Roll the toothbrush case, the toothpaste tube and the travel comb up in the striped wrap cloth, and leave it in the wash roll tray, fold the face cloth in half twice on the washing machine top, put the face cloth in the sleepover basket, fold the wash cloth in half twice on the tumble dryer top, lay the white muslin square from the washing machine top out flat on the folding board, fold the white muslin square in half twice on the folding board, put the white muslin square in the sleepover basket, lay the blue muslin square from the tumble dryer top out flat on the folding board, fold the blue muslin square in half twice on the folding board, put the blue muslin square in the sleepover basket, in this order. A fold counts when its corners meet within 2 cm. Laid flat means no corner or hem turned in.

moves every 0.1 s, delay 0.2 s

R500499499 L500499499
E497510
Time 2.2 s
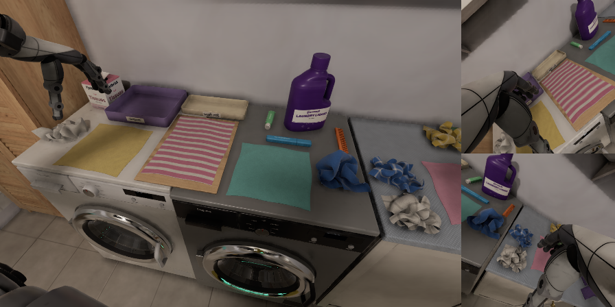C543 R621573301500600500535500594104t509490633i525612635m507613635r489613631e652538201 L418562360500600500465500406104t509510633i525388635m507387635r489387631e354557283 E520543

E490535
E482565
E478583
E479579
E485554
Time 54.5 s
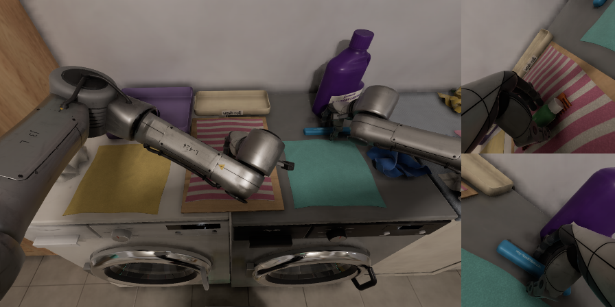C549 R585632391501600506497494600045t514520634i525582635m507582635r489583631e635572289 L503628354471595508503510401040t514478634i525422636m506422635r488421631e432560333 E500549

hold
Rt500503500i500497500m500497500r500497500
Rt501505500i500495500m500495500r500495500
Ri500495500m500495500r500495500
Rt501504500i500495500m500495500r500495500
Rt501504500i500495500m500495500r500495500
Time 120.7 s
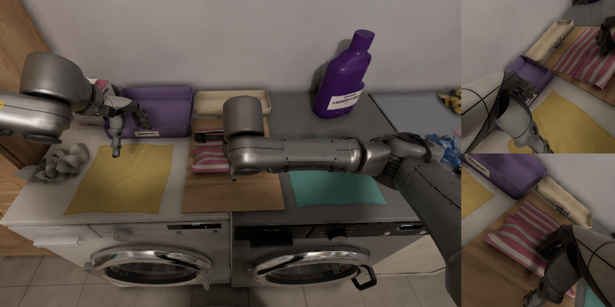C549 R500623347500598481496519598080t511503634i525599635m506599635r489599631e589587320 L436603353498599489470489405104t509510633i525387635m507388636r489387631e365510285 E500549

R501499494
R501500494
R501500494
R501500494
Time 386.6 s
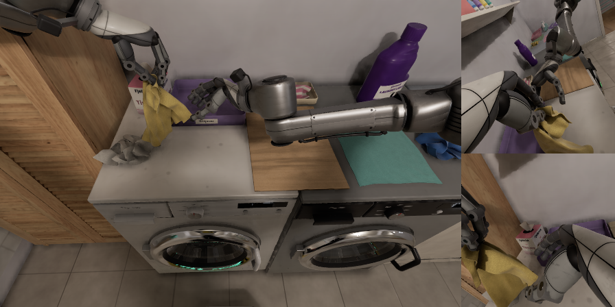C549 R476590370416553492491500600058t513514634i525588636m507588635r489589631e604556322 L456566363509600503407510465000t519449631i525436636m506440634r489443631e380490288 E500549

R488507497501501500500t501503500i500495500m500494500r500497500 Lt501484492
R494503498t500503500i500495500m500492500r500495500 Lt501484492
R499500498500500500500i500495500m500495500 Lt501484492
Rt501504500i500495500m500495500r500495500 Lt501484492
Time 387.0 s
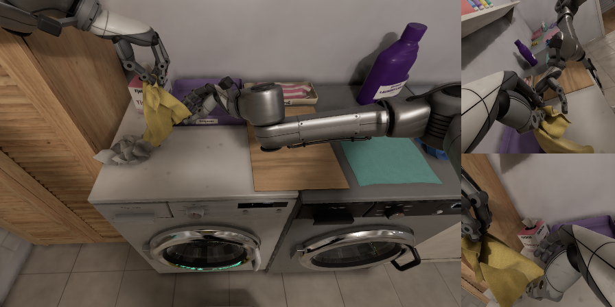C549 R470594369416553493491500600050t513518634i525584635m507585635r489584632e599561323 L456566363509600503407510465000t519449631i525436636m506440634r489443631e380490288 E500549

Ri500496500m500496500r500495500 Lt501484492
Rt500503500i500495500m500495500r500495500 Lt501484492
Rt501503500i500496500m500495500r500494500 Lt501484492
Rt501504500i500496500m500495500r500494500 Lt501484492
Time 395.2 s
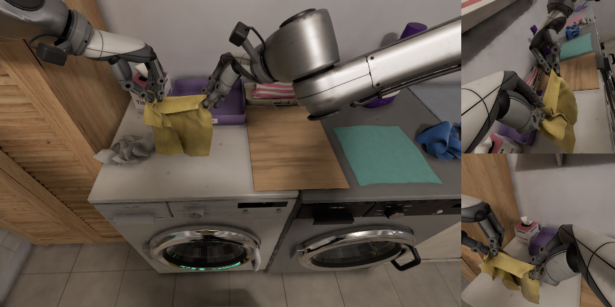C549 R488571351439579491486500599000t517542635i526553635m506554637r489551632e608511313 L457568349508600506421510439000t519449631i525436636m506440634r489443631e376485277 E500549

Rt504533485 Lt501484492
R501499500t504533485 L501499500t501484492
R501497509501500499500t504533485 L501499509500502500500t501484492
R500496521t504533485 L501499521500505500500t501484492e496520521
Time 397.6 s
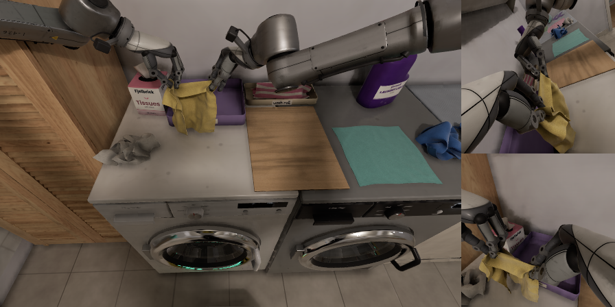C549 R488587389443582492485499599000t517542635i526553635m506554637r489551632e593518323 L458586387509600504407509464000t519449631i525436636m506440634r489443631e384514309 E500549

R501521480t504533485 L500521481500501500500t501484492
R501520480t504533485 L501520480t501484492
R501520480t504533485 L500520479t501484492
R500520479t504533485 L500520479t501484492
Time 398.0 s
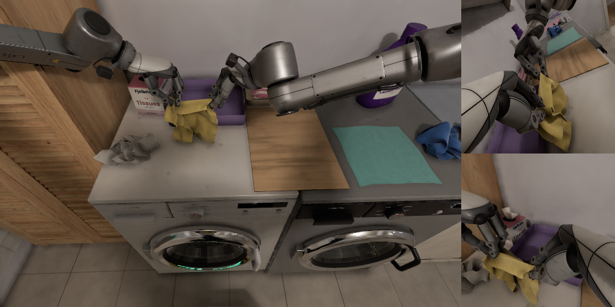C549 R488596381443582492485499599000t517542635i526553635m506554637r489551632e598529324 L458595380509600504407510464000t519449631i525436636m506440634r489443631e380518307 E500549

R500520479t504533485e504521500 L501520479t501484492
R501520479t504533485e505520499 L501519478t501484492
R501520479t504533485e504521499 L500519478t501484492
R501519478t504533485e504521499 L501520478t501484492
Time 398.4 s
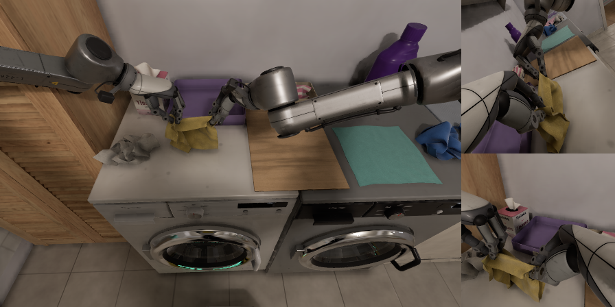C549 R488605373443582492485499599000t517542635i526553635m506554637r489551632e601539323 L458604371509600504407510464000t519449631i525436636m506440634r489443631e377520304 E500549

R500519478t504533485 L501519479t501484492
R500520479t504533485 L501518479t501484492
R500513486t504533485 L500511487t501484492
R501504494t504533485 L500504494t501484492
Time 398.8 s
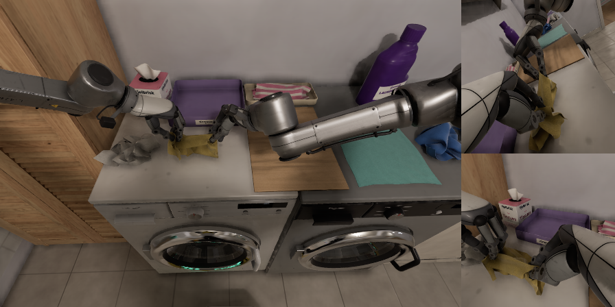C549 R488614364443582492485499599000t517542635i526553635m506554637r489551632e603548323 L458613362509600504407510464000t519449631i525436636m506440634r489443631e373524303 E500549

Rt504533485 Lt501484492
Rt504533485 Lt501484492
Rt504533485 Lt501484492
Rt504533485 Lt501484492
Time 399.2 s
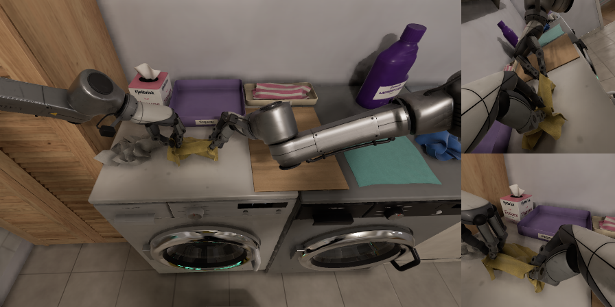C549 R487616362443581492485499599000t517542635i526553635m506554637r489551632e604552322 L458616360509600503407510464000t519449631i525436636m506440634r489443631e372526302 E500549

Rt504533485 Lt501484492
Rt504533485 Lt501484492
R501500499t504533485 L501500499t501484492
R501501499t504533485 L501503500t501484492
R501502499t504533485 L501505500t501484492
R501502499t504533485 L501505499t501484492
R501502498t504533485 L500505499t501484492
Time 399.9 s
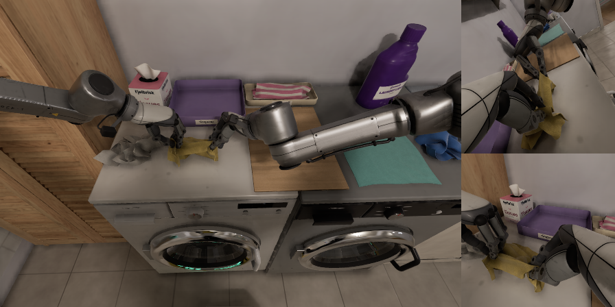C549 R488617362443581492485500599000t517542635i526553635m506554637r489551632e604553322 L458616361509600503407510464000t519449631i525436636m506440634r489443631e373526302 E500549

R501502498t504533485 L500505499t501484492
R501502499t504533485 L500505499t501484492
R501502499t504533485 L501505500t501484492
R502501499t504533485 L502504500t501484492
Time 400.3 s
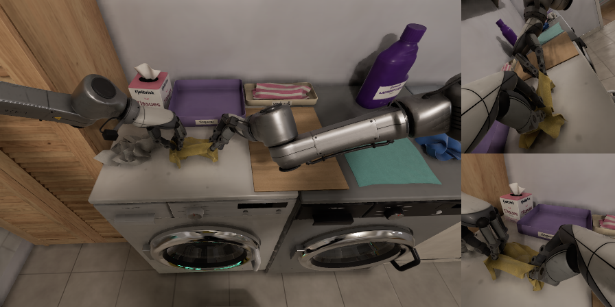C549 R488618362443581492485500599000t517542635i526553635m506554637r489551632e604554322 L458619360509600503407510464000t519449631i525436636m506440634r489443631e373528303 E500549

R503501500t504533485 L503504501t501484492
R504500500t504533485 L504503501t501484492
R504500500t504533485 L504503501t501484492
R504500500t504533485 L504503501t501484492
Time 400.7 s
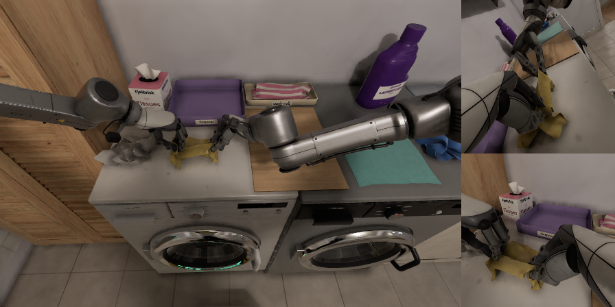C549 R488619362443581492485500599000t517542635i526553635m506554637r489551632e604555322 L459621361509600503407510464000t519449631i525436636m506440634r489443631e373530304 E500549

R504500500t504533485 L504503500t501484492
R504500500t504533485 L505503500t501484492
Rt504533485 L505503501t501484492
R503500500t504533485 L504503501t501484492
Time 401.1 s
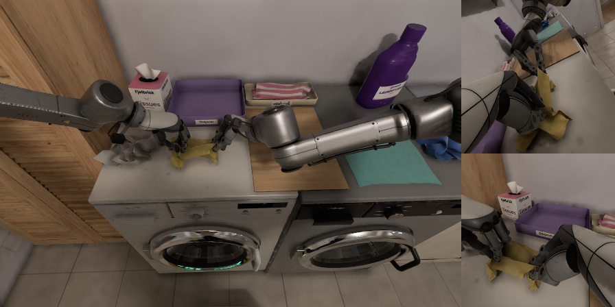C549 R490619362443581492485500599000t517542635i526553635m506554637r489551632e605555321 L460623362509600503407510464000t519449631i525436636m506440634r489443631e374531305 E500549

R504500500t504533485 L504503501t501484492
R504500499t504533485 L504503501t501484492
R504499499t504533485 L504503501t501484492
R503499500t504533485 L504504501t501484492
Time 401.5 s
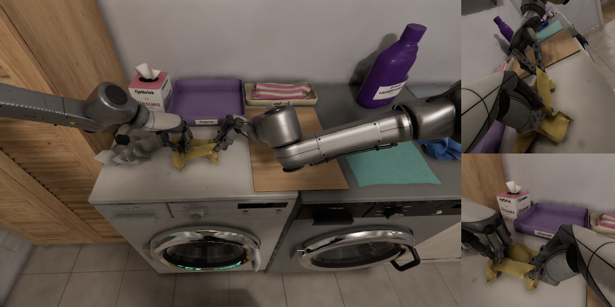C549 R491620363443581492485500599000t517542635i526553635m506554637r489551632e606555321 L462625363509600503407510464000t519449631i525436636m506440634r489443631e376532307 E500549

R503500500t504533485 L504504501t501484492
R504500500t504533485 L504503501t501484492
R504500500t504533485 L504503501t501484492
R504500500t504533485 L504503501t501484492
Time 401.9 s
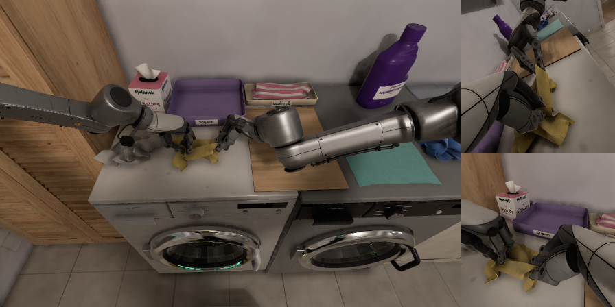C549 R492620363443581492485500599000t517542635i526553635m506554637r489551632e607555320 L463627364509600503407510464000t519449631i525436636m506440634r489443631e377534308 E500549

R504500500t504533485 L504503501t501484492
R504499500t504533485 L504503501t501484492
R504499500t504532485 L504503501t501484492
R504500500t504532485 L503503501t501484492
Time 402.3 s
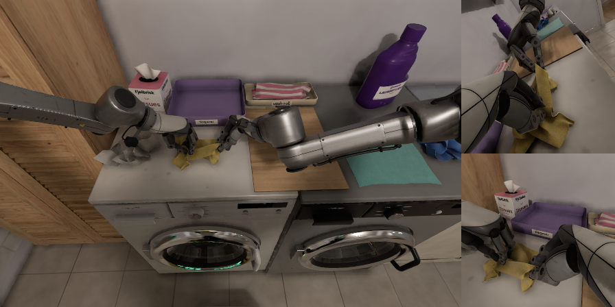C549 R493621363443581492485500599000t517542635i526553635m506554637r489551632e608555319 L465628364509600503407510464000t519449631i525436636m506440634r489443631e378535310 E500549

R503500500t504532485 L503504501t501484492
R503499500t504532485e499497501 L504504501t501484492
R503499500t504532485 L504503500t501484492
R503499499t504532485 L502501500t501484492
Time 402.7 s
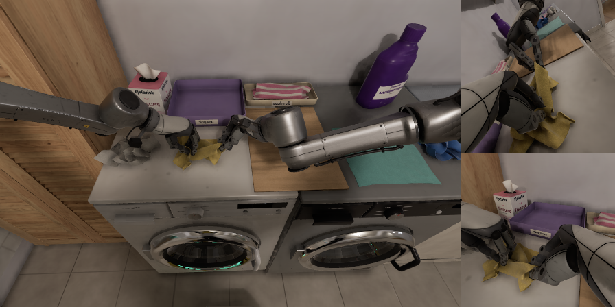C549 R494621364443581492485500599000t517542635i526553635m506554636r489551632e609555319 L466630365509600503407510464000t519449631i525436636m506440634r489443631e379537311 E500549

Rt504532485 Lt501484492
Rt504532485 Lt501484492
Rt504532485 L500500499t501484492
Rt504532485 Lt501484492
Rt504532485 Lt501484492
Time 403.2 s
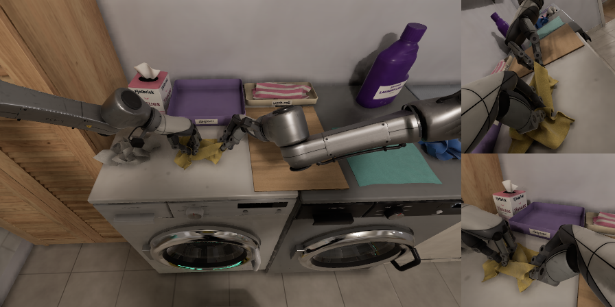C549 R495621364443581492485499599000t517542635i526553635m506554636r489551632e609554319 L467630366509600503407510464000t519449631i525436636m506440634r489443631e380537312 E500549

Rt504532485 L500499499t500492496i498512495m500502498r500497500
Rt504532485 L499498499499500500500t498507501i499502498m500496500r500491500
Rt504532485 Lt497518504i500495500m500491501r500489500
Rt504532485 Lt496520504i500494500m500491501r500491500
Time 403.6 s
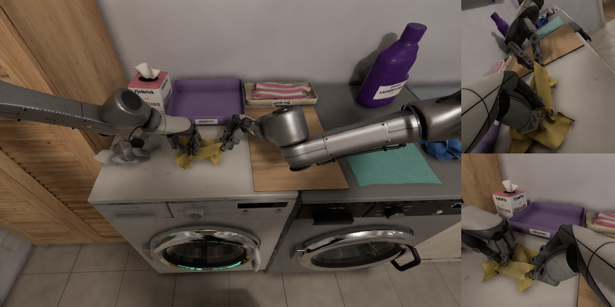C549 R495621364443581492485500599000t517542635i526553635m506554636r489551632e609554319 L467630366509600503407510464000t519449630i525436635m506439634r489441631e380537312 E500549

Rt504532485 Li500493501r500495500
Rt504532485 L501499499t499505500i500498500m500499500
Rt504532485 Lt500501500
Rt504532485
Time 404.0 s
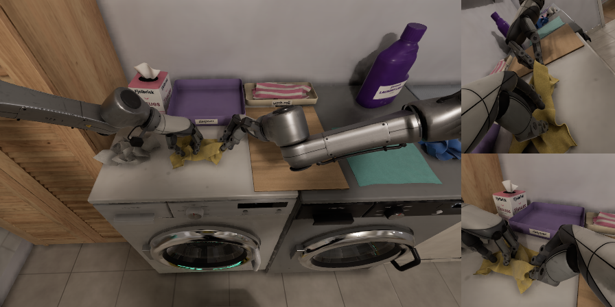C549 R495621364443581492485500599000t517542635i526553635m506554636r489551632e609554319 L467630366509600502407509464022t515469634i525430635m506430635r489430631e380537312 E500549

Rt504532485
Rt504532485
Rt504532485 L500498499t500502500i500498500m500498500r500497500
Rt504532485 L498492498i500497500m500497500
Rt504532485 L495485497501500500500i500498500m500498500r500498500
Rt504532485 L494481496t499504500i500496500m500496500r500496500
Rt504532485 L494480495t500502500i500498500m500498500r500498500
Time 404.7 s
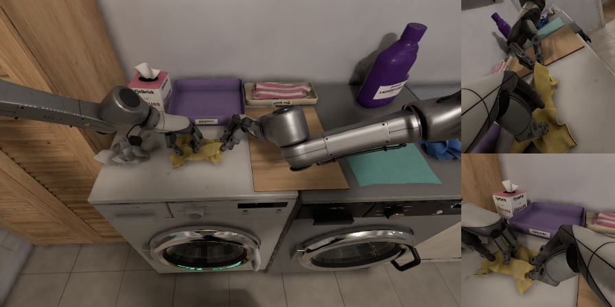C549 R495621364443581492485500599000t517542635i526553635m506553636r489551632e609554319 L466628365509600503407509464026t515470634i525428635m506428635r489427631e380536311 E500549

Rt504532485 L494483492500499501500t499504500i500496500m500496500r500496500
Rt504532485 L494487489500497501500t500502500i500499500m500499500r500499500
Rt504532485 L494492485499496502500t499504500i500496500m500496500r500497500
Rt504532485 L494494482499496502500t500501500i500498500m500499500r500499500
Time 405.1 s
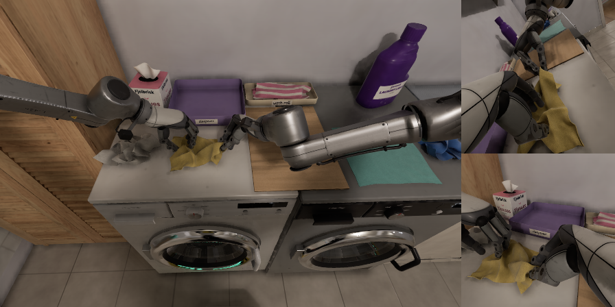C549 R495621364443581492485500599000t517542635i526553635m506553636r489551632e609554319 L463621363508600504407509463033t515474634i525425635m506424635r489424631e377530308 E500549

Rt504533485 L495494482499495502500t499503500i500496500m500497500r500496500
Rt504533485 L495495483499495502500
Rt504532485 L497496489499497502500r500498500
Rt504532485 L499498495
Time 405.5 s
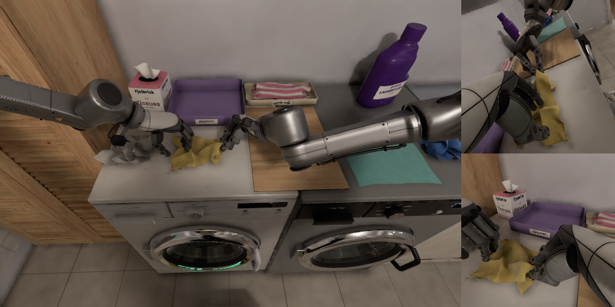C549 R495621364443581492485500599000t517542635i526553635m506553636r489551632e609554319 L461619356506600503410507457039t514477634i525421635m506422635r489421632e376522305 E500549

Rt504532485
Rt504532485
Rt504532485 L501500499500499500500i500501500
Rt504533485 L501502499499493500500
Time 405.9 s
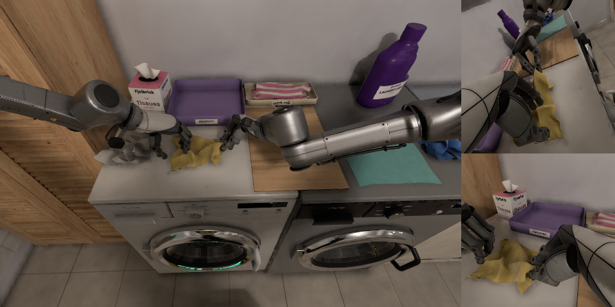C549 R495621364443581492485500599000t517542635i526553635m506553636r489551632e609554319 L460618355504600502411505455041t514478634i525420635m506421635r489420632e377519304 E500549

Rt504533485 L501504499499487501500t500499500r500501500
Rt504532485 L501506499499483501500
Rt504532485 L501506499499483501500i500501500m500501500r500501500
Rt504532485 L500506499499483501500
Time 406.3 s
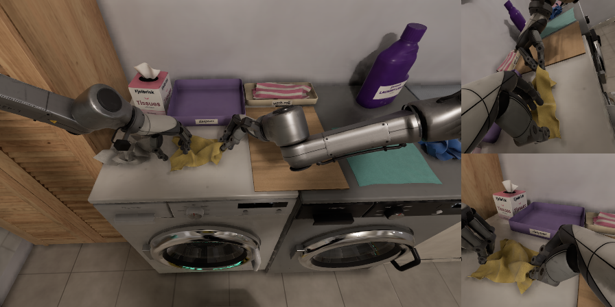C549 R495621364443581492485500599000t517542635i526553635m506553636r489551632e610554319 L460620355504600502417504444040t514477634i525421635m506421635r489420632e379516305 E500549

Rt504532485 L500505499500483501500t500499500r500501500
Rt504532485 L500505499500483501500t500496499i500501500e520492508
Rt504533485 L501506499499483501500t500499500m500501500r500501500e516498508
Rt504533485 L500506499499483502500t500497500i500501500e512501508
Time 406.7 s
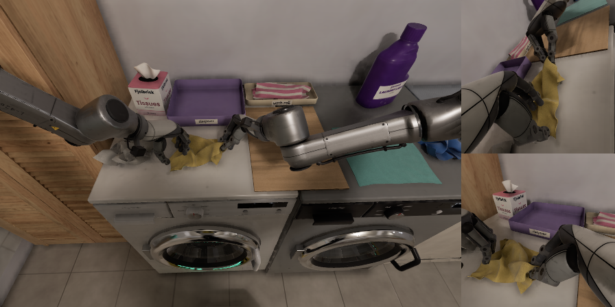C549 R495620364443581492485500599000t517542635i526553635m506553636r489551632e609554319 L460622355503600501434503425039t514477634i525422635m506422635r489421632e387510309 E500549

Rt504532485 L500505499499483502500t500501500r500501500e512502510
R500500499t504532485 L500507499500483501500t500498500i500501500e510505510
Rt504532485 L500508499500483501500t500501500e508510510
Rt504532485 L500515498500488501500e502520510
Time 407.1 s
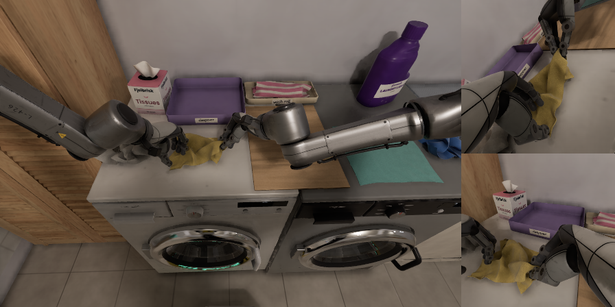C549 R495619364443581492485500599000t517542635i526553635m506553636r489551632e609553319 L459624355501600499455500411036t514475634i525423635m506423635r489422631e392508312 E500549

Rt504533485 L500521497500493501500e498528510
Rt504533485 L500515499e496522506
Rt504532485 L500505499e498510502
Rt504532485
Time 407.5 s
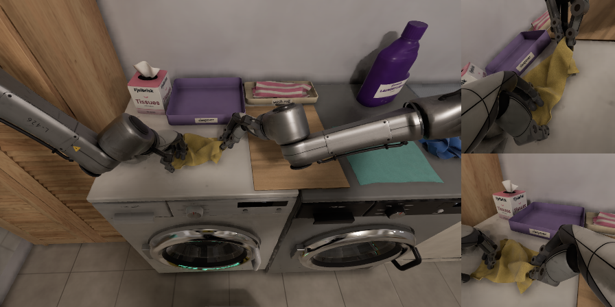C549 R495619364443581492485500599000t517542635i526553635m506553636r489551632e609553319 L459631355500600499470499405036t514475634i525424635m506423635r489422631e393515315 E500549

Rt504532485
Rt504532485
Rt504533485
Rt504533485 L500501499
Rt504532485 L501503499
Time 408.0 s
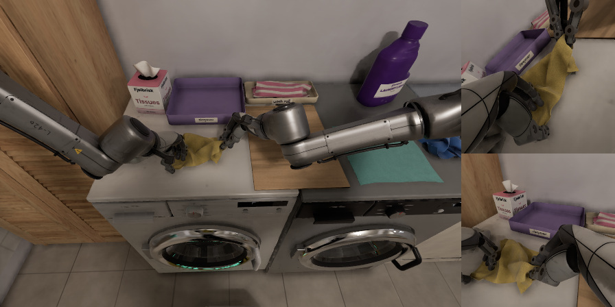C549 R495619364443581492485500599000t517542635i526553635m506553636r489551632e609553319 L459631355500600499470500405036t514475634i525424635m506423635r489422631e392517316 E500549

Rt504532485 L501503499
Rt504532485 L500503499
Rt504532485
Rt504533485 Li500499501m500500501
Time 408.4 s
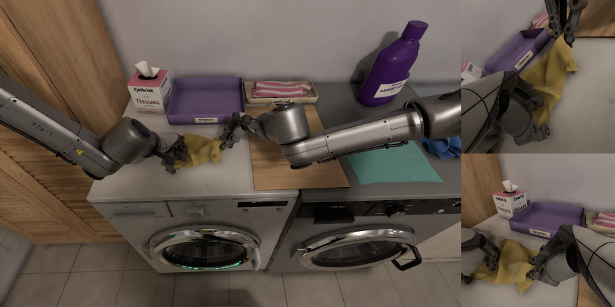C549 R495619364443581492485500599000t517542635i526553635m506553636r489551632e609553319 L459632355500600500470500405035t514475634i525424635m506423635r489422631e392518316 E500549

Rt504533485
Rt504532485
Rt504532485 Li500498500
Rt504532485 Lm501500500
Rt504533485 Li500497500
Rt504533485
Rt504532485 L500502499m500499501
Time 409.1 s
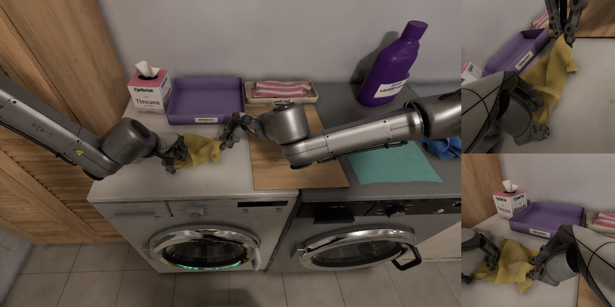C549 R495619364443581492485500599000t517542635i526553635m506553636r489551632e609553319 L459632355500600500470500405035t514475634i525424635m507424635r489422631e392518316 E500549

Rt504532485 Li500498501
Rt504532485 Lt500499501i500499501m500501501r500502500
Rt504533485 L499502497t500497500i500500501r500504500
Rt504533485 L499502496t501488498i500505499m500503499r500506500
Rt504532485 L499502496t502479494i499512497m499507498r500506500
Rt504532485 L499502496t502475492i499516496m499509497
Rt504532485 L499501496t501480493i499512497m500508498r500503500
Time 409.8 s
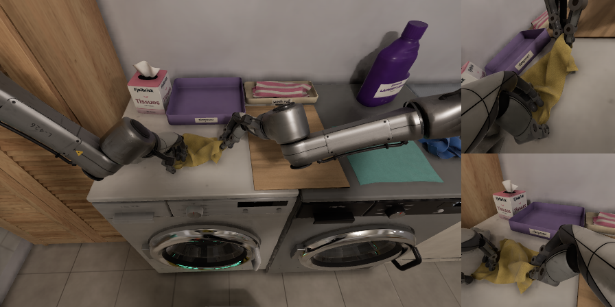C549 R495619364443581492485500599000t517542635i526553635m506554636r489551632e609553319 L459632355500600500470500405030t515471634i525424636m507425635r489426631e391518316 E500549

Rt504533485 L499501496t500489496i499508498m500505499r500503500
Rt504533485 L499501496t499494498i499506498m500504499r500504500
Rt504532485 L499501496t499495499i500506499m500504500r500504500
Rt504532485 L499501496t499494498i500507498m500504500r500504500
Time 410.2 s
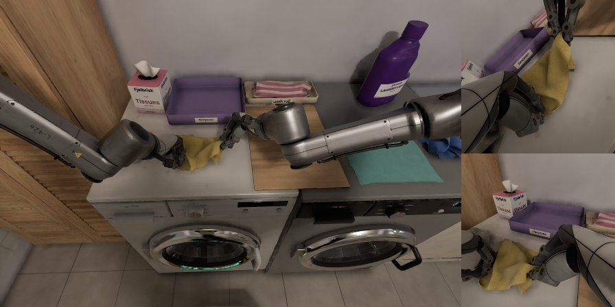C549 R495619364443581492485500599000t517542635i526553635m506553636r489551632e609553319 L459633353500600500470500405000t519448627i524438632m506435632r489431631e391518316 E500549

Rt504532485 L499502496t499493498i499508498r500503500
Rt504533485 L499502496t499492497i499509497m500504499r500504500
Rt504533485 L499502496t499491497i499510497
Rt504532485 L498503496t500490496i499511496m500504499r500503500
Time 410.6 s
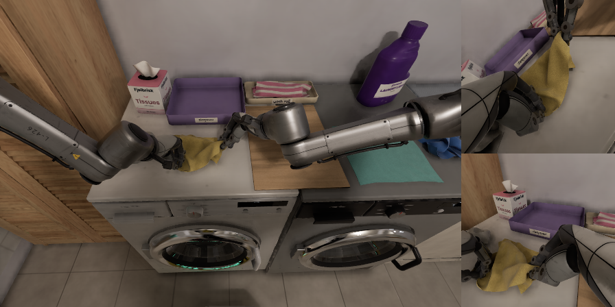C549 R495619364443581492485500599000t517542635i526553635m506553636r489551632e609553319 L458633353500600500470500405000t519448628i524438633m506439633r489436632e390519315 E500549

Rt504532485 L498503495t500490495i498511496
Rt504532485 L498502495t500489495i498512496m500504499r500502500
Rt504533485 L499502495t500489495
Rt504533485 Lt500489495m500504499
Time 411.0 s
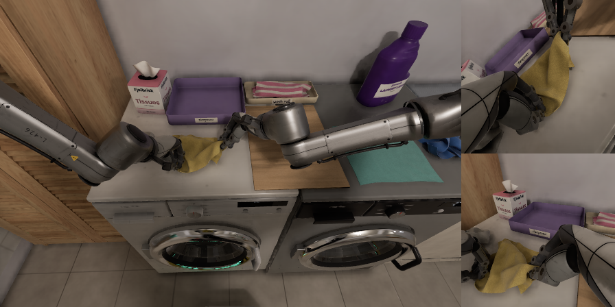C549 R495619364443581492485500599000t517542635i526553635m506553636r489551632e609553319 L458632352500600500470500405000t519447629i524438633m506441633r489440632e389519315 E500549

Rt504532485 L499503498t500489495i498513496r500501500
Rt504532485 Lt500489495
Rt504532485 Lt500488494i498513495m500504498r500501500
Rt504533485 Lt500487494m500505498r500501500
Rt504533485 Lt500487494i498514494
Rt504532485 L499503498t500487494i498513495
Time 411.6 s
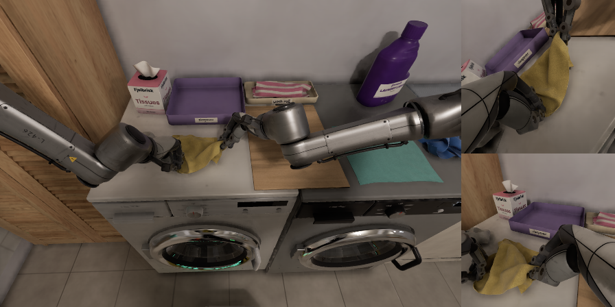C549 R495619364443581492485500599000t517542635i526553635m506554636r489551632e609553319 L458632351501600500470500405000t519447629i524439634m507442634r489443632e389519315 E500549

R500498499500500499500t504532485 L499501498t500487494i498514495r500501500
R502489495500501497500t504532485 L498490500t500487494e494497495
R503480492500501495500t504533485 L497477501t500487494m499505498e487492488
R503474490501500495500t504532485 L497468502t500486494r500501500e484489484
R504474490501499495500t504532485 L497466502t501486494i498515494e483490482
R505474492500498496500t504532485 L498466502501502499500t500486494m500503499e480493480
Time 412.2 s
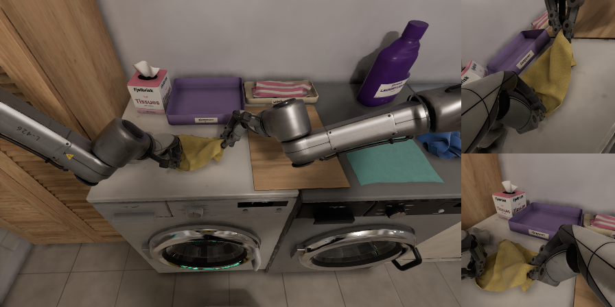C549 R496615362445583492486500599000t517542635i526553635m506553636r489551632e609547319 L457628351500600499470499405000t519447630i524439635m507442634r489443632e386517311 E500549

R505474494500498496500t504532485 L498467502503503499500t501486493m500502499r500501500e480496480
R504474493500498496500t504532485 L497467501504503499500t501486493i498517493m500502499e482495480
R505474493501498496500t504532485 L496467501503503499500t501486493m500503499r500501500e487490481
R499505501500500501500t504532486 L501507499499499500500t498510505i500503500m501498503r500503500e506502507
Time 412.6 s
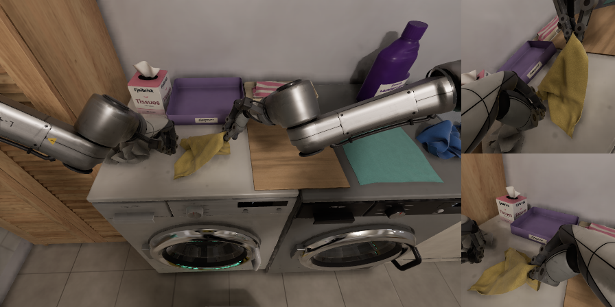C549 R498605360451587492484500599000t517542635i526553635m506553636r489551632e609534318 L456614353501600501467502405000t520446630i524438635m506446632r489444632e378514303 E500549

Rt504532486 L504521498t498508505i499505500m501499503r500500499
Rt504532485 L503515501499499501500i499506500m500499502r500499500
Rt504532485 L501499500t499500500i498506498m500500501
Rt504532485 Lt500493497i498510496m500502499
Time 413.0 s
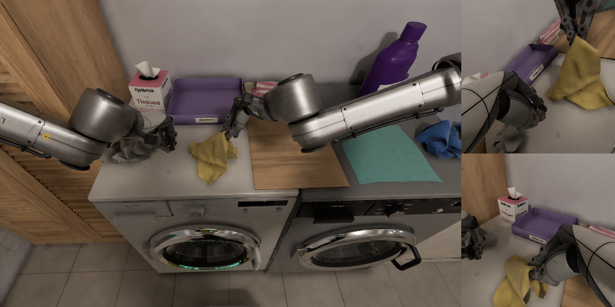C548 R498603360451587492484500599000t517542635i526553635m506553636r489551632e609532319 L456613353502600502467502406000t519450633i526439636m507447634r489447631e377514303 E500549

Rt504532485 Lt501488495i497512495m500503498
Rt504532485 Lt502477489i496519492m499506497
Rt504532485 Lt502477489
Rt504532486 Lt502480490i497519492m500505497
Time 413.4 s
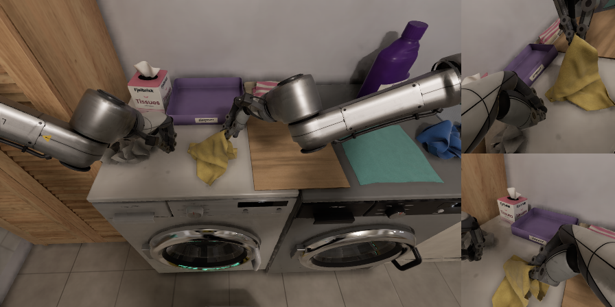C549 R498603359451587492484500599000t517542635i526553635m506553636r489551632e609532318 L456612353501600502467502406000t519449633i525440636m506448634r489445632e377514302 E500549

Rt504532486 Lt501484493i498517494m500502499
Rt504532485 Lt501486494i498516494m500500499
Rt504532485 Lt501488495i497515494
Rt504532485 Lt500490496i498514495m501500500
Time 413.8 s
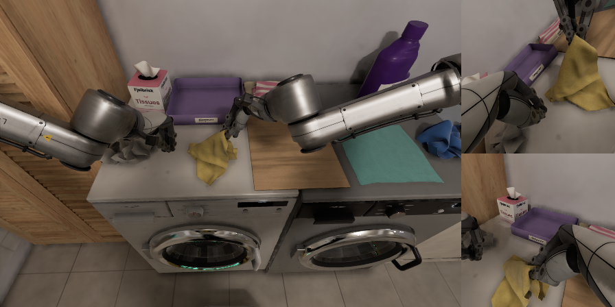C549 R498604359451587492484500599000t517542635i526553635m506553636r489551632e609532318 L456613353501600502467502406000t519447632i526439637m506451633r489445632e377514302 E500549

Rt504532485 Lt501487494i497515494m500501500
Rt504532485 Lt501488495i496514495
Rt504532486 Lt500491496i496512495m500499500
Rt504532486 Lt500491496m501500500
Rt504532485 Lt500490496i497513495
Rt504532485 Lt501487494i497515494m500501500
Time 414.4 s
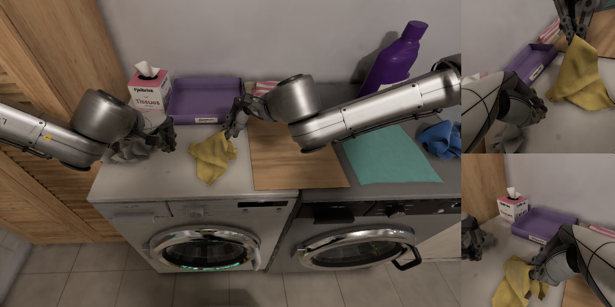C549 R498603359451587492484500599000t517542635i526553635m506553636r489551632e609533318 L456613353501600502467502406000t519447633i526440637m506450633r489445632e377514302 E500549

Rt504532485 Lt501488495i497514495
Rt504532485 Lt501490495
Rt504532485 Lt500490496
Rt504532486 Lt500490496i497513495m500499500
Rt504532486 Lt501489495i497513495m500500499
Rt504532485 Lt500490496m500499500
Rt504532485 Lt501487494i497515494m500501500
Rt504532485 Lt501486494m500501500
Rt504532485 Lt501487494
Rt504532485 Lt501489495i497513495
Rt504532486 Lt500490495
Rt504532486 Lt501489495
Rt504532485 Lt501487494i496514494
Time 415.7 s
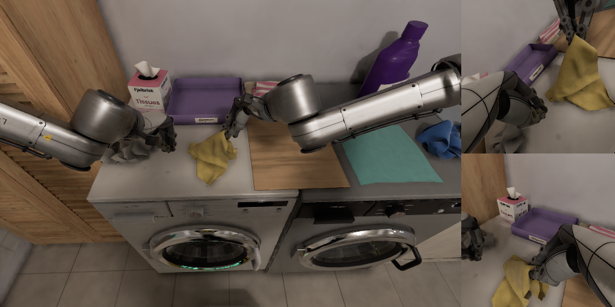C549 R498603359451587492484500599000t517542635i526553635m506553636r489551632e609533318 L456613353501600502467502406000t519447632i526440637m506450633r489445632e377514302 E500549

Rt504532485 Lt501484493i496516494m500501499
Rt504532485 Lt501484492
Rt504532485 Lt501484492i496516493
Rt504532485 Lt501487494i496515494m500501500
Rt504532486 Lt501484492i496517493m500502499
Rt504532486 Lt501482491i497518492
Rt504532485 Lt501484492i496517493
Rt504532485 Lt501483492
Rt504532485 Lt501483492
Rt504532485 Lt501483492i497518493
Rt504532485 Lt501483492i497518493
